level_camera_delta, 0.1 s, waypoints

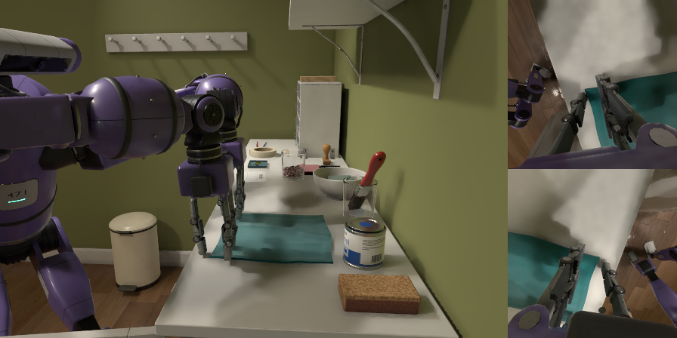R -77 320 667, 8 100 -1, -99 8 8, 41. L -57 321 868, 8 100 -1, 99 -8 -8, 26. Camera 348, 0 25 97, 100 1 0

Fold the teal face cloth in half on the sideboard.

R500500500500499500485 L500500500500500500500
